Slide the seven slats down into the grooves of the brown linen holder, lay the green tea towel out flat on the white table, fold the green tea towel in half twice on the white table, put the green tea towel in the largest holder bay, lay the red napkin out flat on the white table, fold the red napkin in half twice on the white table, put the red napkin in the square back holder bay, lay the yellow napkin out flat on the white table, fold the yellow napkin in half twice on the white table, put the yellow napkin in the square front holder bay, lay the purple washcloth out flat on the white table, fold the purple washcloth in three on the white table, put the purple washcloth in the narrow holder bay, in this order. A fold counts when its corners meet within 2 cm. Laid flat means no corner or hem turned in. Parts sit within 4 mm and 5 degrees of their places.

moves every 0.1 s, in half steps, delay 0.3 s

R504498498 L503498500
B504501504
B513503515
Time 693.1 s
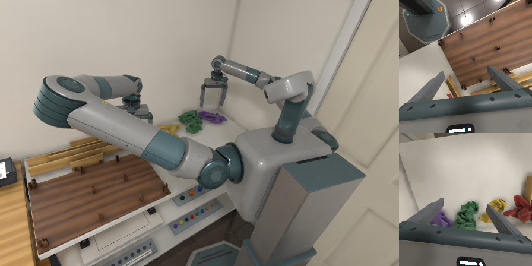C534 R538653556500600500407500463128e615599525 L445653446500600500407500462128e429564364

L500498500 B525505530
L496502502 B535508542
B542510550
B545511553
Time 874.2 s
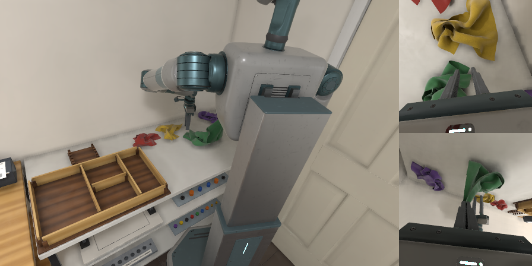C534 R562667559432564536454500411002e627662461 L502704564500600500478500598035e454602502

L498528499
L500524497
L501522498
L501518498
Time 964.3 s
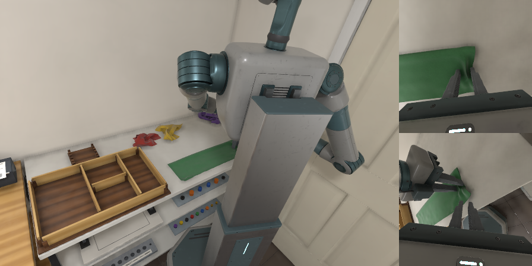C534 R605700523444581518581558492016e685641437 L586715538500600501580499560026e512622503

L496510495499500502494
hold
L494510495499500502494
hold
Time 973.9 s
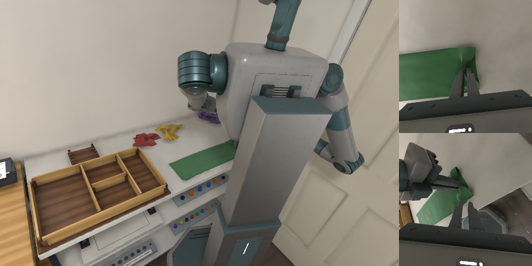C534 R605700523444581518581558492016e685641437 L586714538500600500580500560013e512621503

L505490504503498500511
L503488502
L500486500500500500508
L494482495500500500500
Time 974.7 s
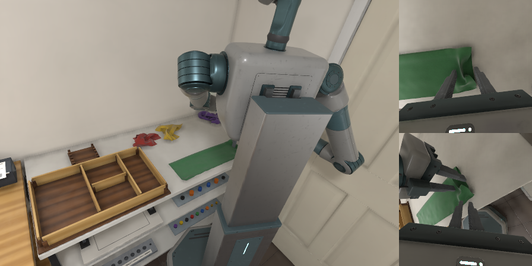C534 R605700523444581518581558492016e685641437 L588712540500600501579500561052e515620504

L473468479
L484480485
hold
hold
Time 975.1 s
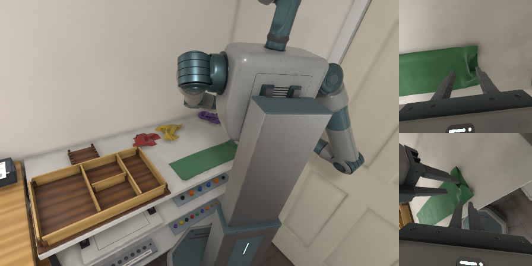C534 R605700523444581518581558492016e685641437 L584705536500600501579499561060e507619505

hold
L498498499
hold
hold
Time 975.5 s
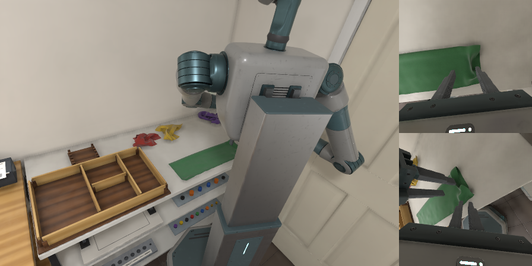C534 R605700523444581518581558492016e685641437 L582704535500600501579500561060e504618506

L500506500500500500492
L500514503500500500480
L502526504
L502532507500500500491
L503536510
L501534508
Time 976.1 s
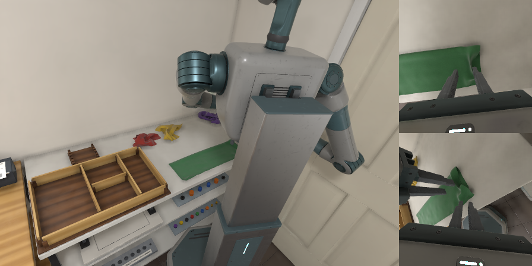C534 R605700523444581518581558492016e685641437 L582705535500600500579500561040e505619506

L501530506
L500522503501500498503
L502516501
L502514501501500498504
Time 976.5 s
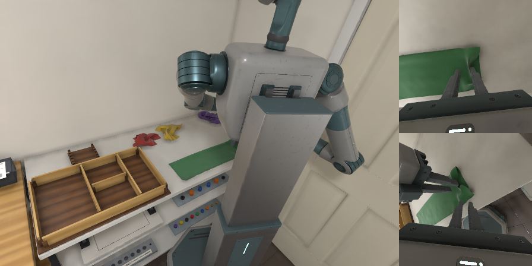C534 R605700523444581518581558492016e685641437 L583710537500600500579500561031e508620504

L502512501
L500512500
L500512500
L500512500502500501507
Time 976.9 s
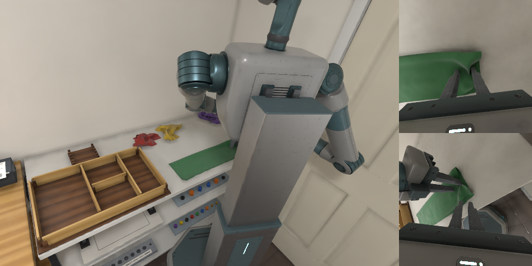C534 R605700523444581518581558492016e685641437 L583714538500600500579500561035e510622503

L502512501
L502510501500500503506
L503510502
L504510501499500502506
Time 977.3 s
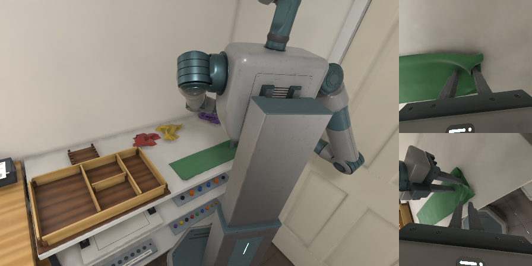C534 R605700523444581518581558493016e685641437 L584715538501600501580499561041e510622503

L504510501
L504510501499498502506
L503510502
L503510502500498503506
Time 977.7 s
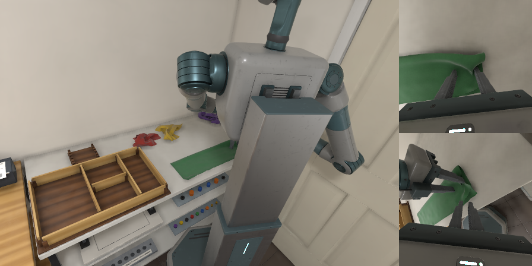C534 R605700523444581518581558492016e685641437 L585715539501600501580499560052e511622503

L503510502500500503500
L504510501500500503506
L504510501
L504510501499500502506
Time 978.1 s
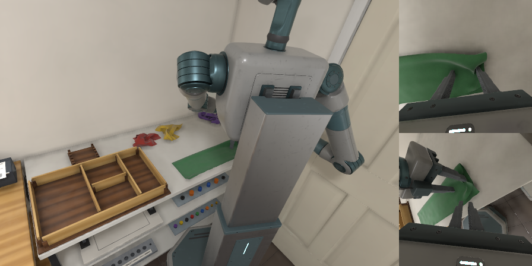C534 R605700523444581518581558492016e685641437 L586715539501600501579499561062e513622503

L504510501
L504510501
hold
L501508498
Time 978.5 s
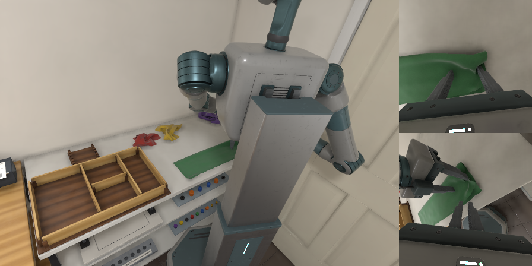C534 R605700523444581518581558492016e685641437 L587715540501600501580498561072e514621503

L498500499
L497490498
L495478494e496486512
L492466491
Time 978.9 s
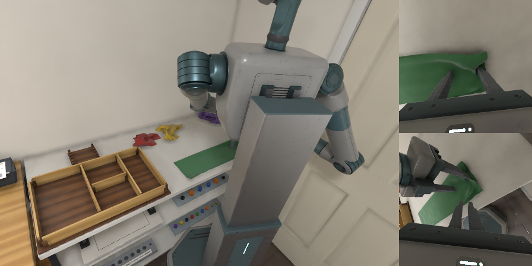C534 R605700523444581518581558492016e685641437 L588715541501600501580498560072e515621503

L482456481
L472454471
L469456469
L472464474
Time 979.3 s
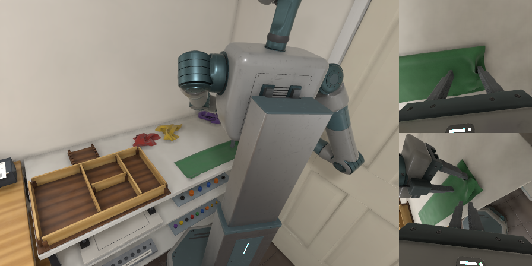C534 R605700523444581518581558492016e685641437 L588712540500600501580499561073e514620504

L483476482
hold
hold
L498498496
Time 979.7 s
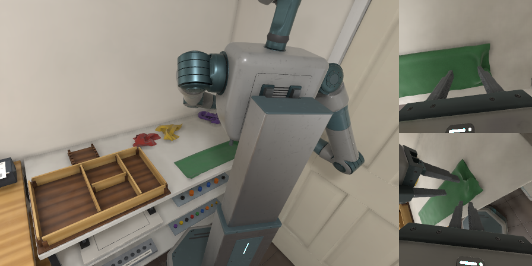C534 R605700523444581518581558492016e685641437 L583705536501600501580499561073e505618506

hold
hold
hold
R499500502498506499503 L502500507501500498492
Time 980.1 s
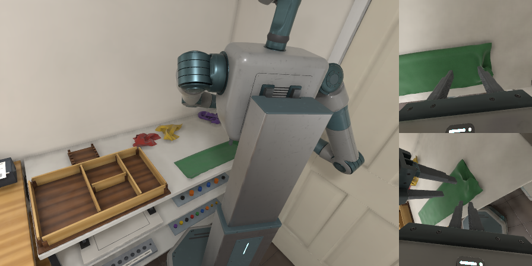C534 R605700523444581518581558492016e685641437 L582704535500600501579499561073e504618506

R500502507497512498496 L505504519504500495475
R498506516494522495500e468524499 L512508537506500489500
R499508522492530494492e457532500 L515512549507500485483
R498508526490534493500e449536501 L518514556509500482500
R498508526489536492500 L519512557509500482482
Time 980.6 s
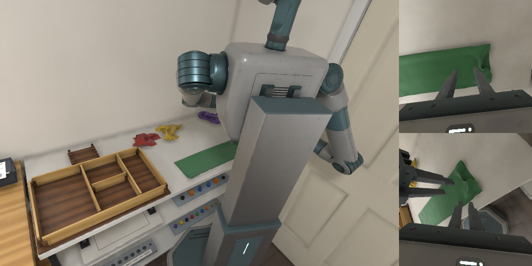C534 R605700524445581519581558488012e684642436 L583704537502600501580498561048e504618506

R499508524489536492500 L519512557509500482500
R499510524489538492497 L519512557509500482487
R501510526489538492500 L519514555509500482500
R499510524489536492495e437532513 L516514548509500484500
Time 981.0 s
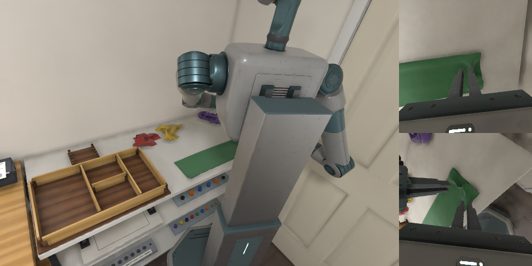C534 R605702528453585524579553470009e677647436 L586707547511599506579488560013e505619506

R500510523489534492500 L511518531
R497510523492530491500 L507520518505500494500
R496512522495522494500 L502524507
R493514522497514498500 L500524503
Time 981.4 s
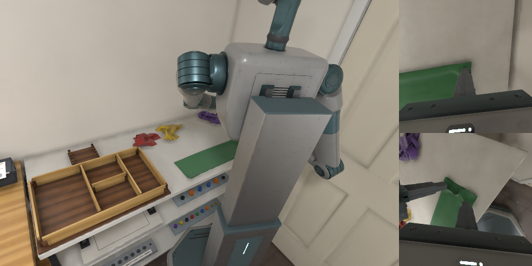C534 R605704533462588527573547450000e668652437 L589709556521597510577478559000e506620505

R493518522498506499500 L502520501
R493518522 L502516501
R493516520
R496512515
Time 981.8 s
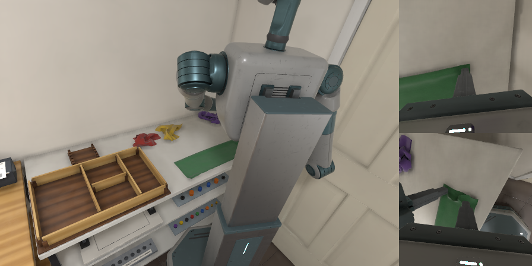C534 R604706537468590529567543440000e660656440 L590713557522597511577476559000e509621504

hold
R499502504
hold
hold
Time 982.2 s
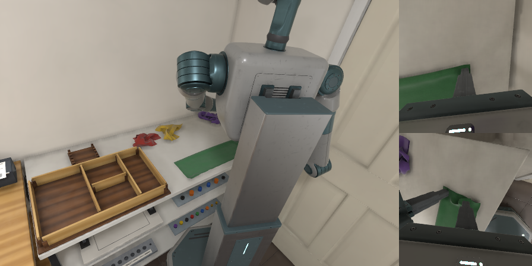C534 R603709540468591528567543439000e658656443 L590714558522597511577475559000e510621503

hold
hold
hold
R497498500
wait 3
R498502499 L498510496
R496508499 L498512496
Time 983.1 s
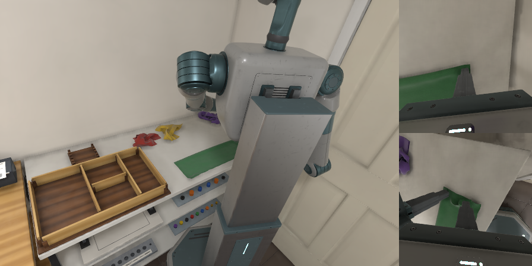C534 R603709541468590529567543439000e658657444 L590714558522597511577475559000e510621503

R496516499 L498514496498502499500
R494520501
R497520500e487506500 L498516496
R497516500498502499500e487506500
R498510499e491504498
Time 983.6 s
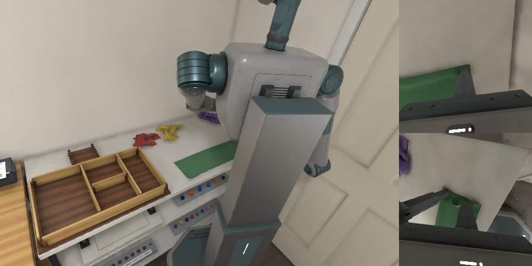C534 R603711541468590529567543439000e658657444 L590714558522597511577475559000e510621503

R501506496e497500498
R504506491500500500500e503498492
R507506488e506498489
R512506484e508498486
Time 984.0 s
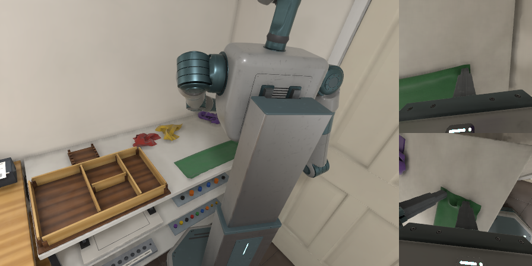C534 R602713541469591529567542439000e656657443 L590714558523597511577475558000e510621503

R513506483
R513506483
R513506483
R513506483
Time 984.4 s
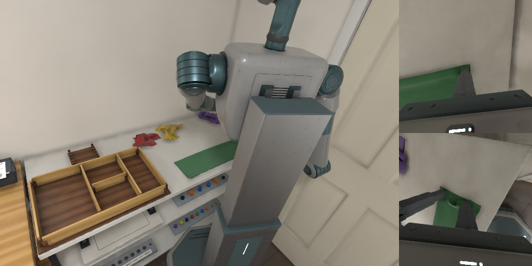C534 R603713540468590529566543439000e657657442 L590714558523597511577475558000e510621503

R513506483
R515506484
R515506484
R515506484
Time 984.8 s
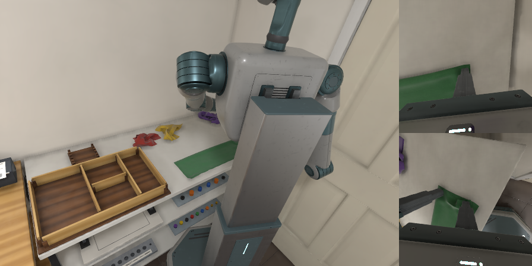C534 R605713538468590529566543439000e659656440 L590714558523597511577475558000e510621503

R512506484
hold
hold
hold
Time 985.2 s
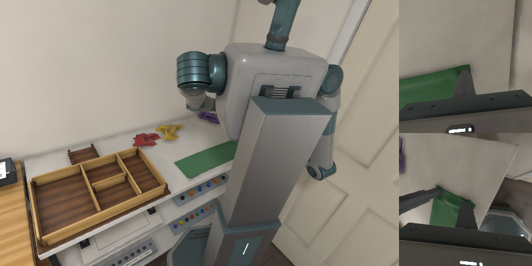C534 R607713536468590529566543439000e661656438 L590714558523597511577475558000e510621503

hold
R503506492
R506506489
R508506486
R509504484
R509502484
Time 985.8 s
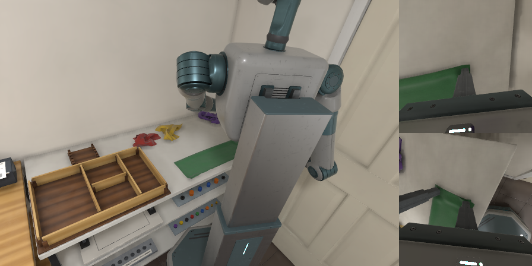C534 R608713535468590529566543439000e661655437 L590714558523597511577475558000e510621503

R508498486
R507490488
R503480490e501498496
R496468489e498500496
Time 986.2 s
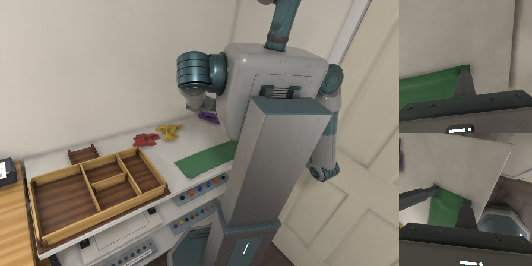C534 R609713533468590529566543439000e663655435 L590714558523597511577475558000e510621503

R488462486
R487462485
R487468487
R492480491
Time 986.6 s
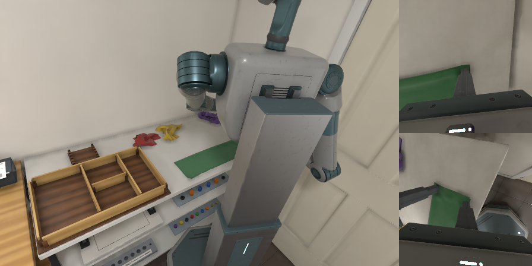C534 R609710532469591529567542439000e663654434 L590714558522597511577475558000e510621503

R495490496
hold
hold
hold
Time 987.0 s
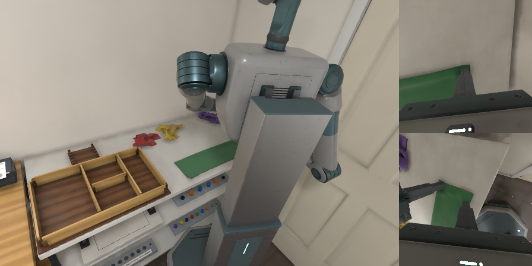C534 R608705530469591529567542439000e663654433 L590714558523597511577475558000e510621503

hold
hold
R500500500
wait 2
L496512495
L496506495
L496496495
L495486494
R497498498498500499500 L490476487
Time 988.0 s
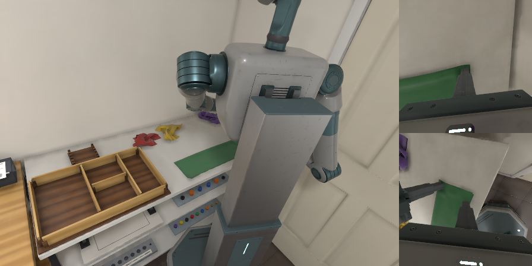C534 R607705530469591529567542439000e663654433 L590714558523597511577475558000e510621503

R492496497497502498514 L481468475499500502514
R487496497495502496510 L463466456497500508510
R483496499492504494518 L447470437496500512513
R479494501490504493500 L435472423495500514500e430494502
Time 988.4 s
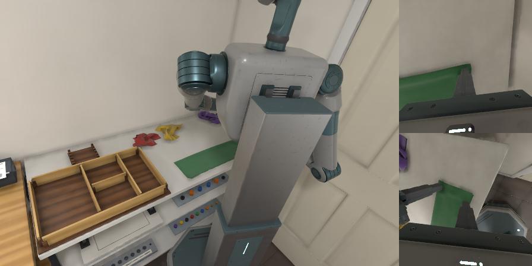C534 R608705530469591528567542438000e663654433 L590712557523597511577475559000e508621504

R476494502489506492515 L430476414493500515515e430494499
R476494502489506492500 L426476413493500515500
R476494502490506490507 L423476413492500517506
R474496501490506490500 L422480415493500515500
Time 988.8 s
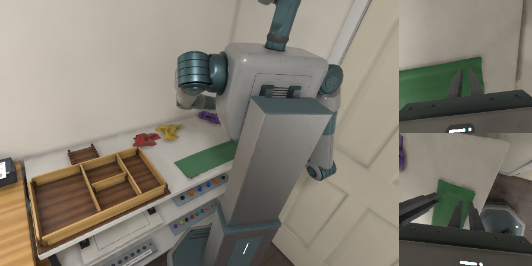C534 R605704530473593525567537435027e661656437 L581707547517598509578481559027e498621504

R472498501490506490506e455514539 L422486415493500512504
R469502501489506492500e452514539 L419498418
R468504503488504489506e451514541 L416506418495500506505
R466506502490504490500 L414510422
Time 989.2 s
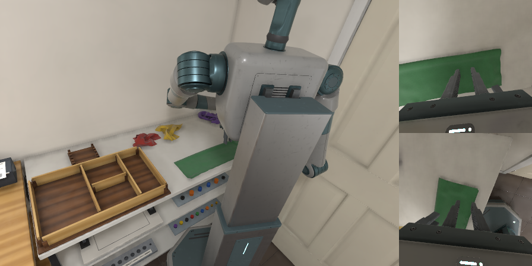C534 R601704531479596520566529431040e655658443 L569703533508599506580490560036e486620503

R465506503490504490505 L415510423496500505504
R464508500490506490500 L415512423
R465506503490506490506 L417512421496500505505
R464508500490506490500 L417510421
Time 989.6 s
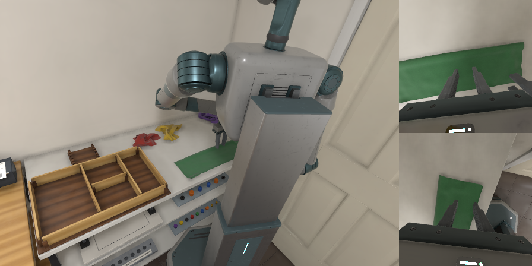C534 R596705531484598515565522428045e647660449 L557704521505600504580493560041e473621498

R465508503490506490506 L415510420496500502504
R466508502490504490500 L417510421496500502500
R466508502490504490506 L417512421498500503504
R466508502490504490500 L418512422496500505500
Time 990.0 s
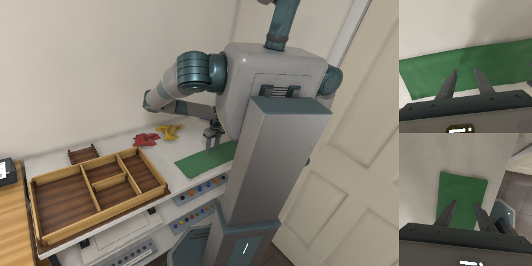C534 R590707532491599509564513424063e640661455 L541706506503600503580496560054e459622491

R468508503490506493500 L425510427
R476510502492504494500 L439514441
R483514499495502496500 L457518457
R493520500498502496500 L475522476499500502500
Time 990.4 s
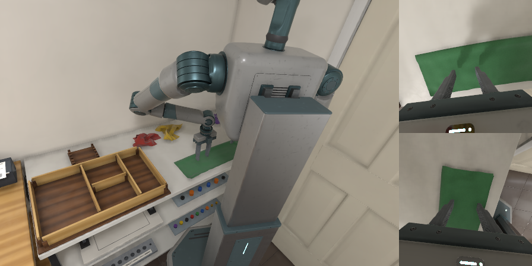C534 R584708533497600503562504422068e632662460 L527708494502600501580498560058e446622481

R497522500498502499505e488502499 L488524489499500502505
R500524500e492502497 L498526496
R501522498500500500500e496502495 L501526498500500500497
R501518498500500500497e500500497 L501520498
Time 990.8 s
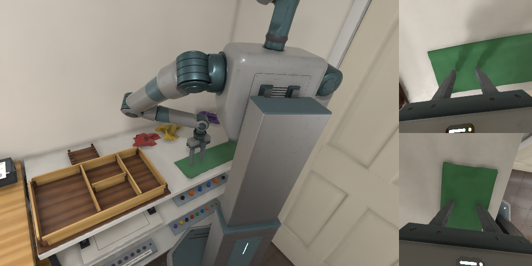C534 R581711533500600500561500421068e628662463 L520711487501600500580499560058e439622474

R501514498e498500499 L500514500
R500508500 L500510500
hold
hold
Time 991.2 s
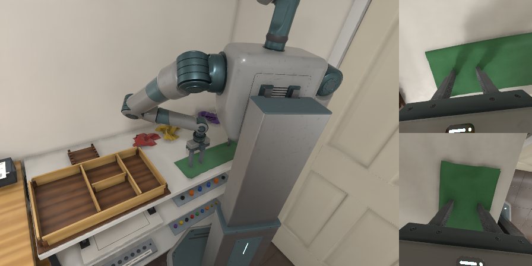C534 R581715533500600500561500421070e627662463 L520715487501600500580499560060e440623473

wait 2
R497506500500498500500 L500510497500498500500
R492508504500494500500 L499510494500494500500
R484508508502490501500 L501510488500490500500
R474510511502486501500 L501512483500486500500
